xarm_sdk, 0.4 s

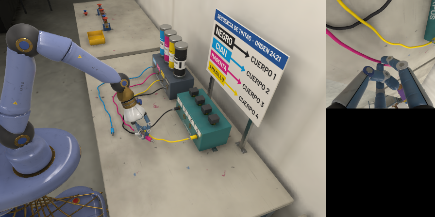R 510 -49 938, 22 -35 -91, 49 -76 42, 16, tips 0 28 100, 10 4 148, -9 4 147. Camera 376 -669 1673, 25 69 -68, 94 -33 1
arm.set_servo_cartesian([509.9, -48.9, 937.5, 155.4, 0.2, 32.9])
arm.set_gripper_position(97)
arm.move_thumb(0.0, 28.1, 99.8)
arm.move_index(9.8, 3.5, 147.6)
arm.move_middle(-9.2, 3.6, 147.4)

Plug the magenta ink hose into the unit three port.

arm.set_servo_cartesian([541.8, -52.0, 935.6, 155.6, 0.0, 52.7])
arm.set_gripper_position(73)
arm.move_thumb(0.0, 28.1, 99.7)
arm.move_index(-5.7, 1.2, 139.8)
arm.move_middle(8.1, 2.4, 138.9)
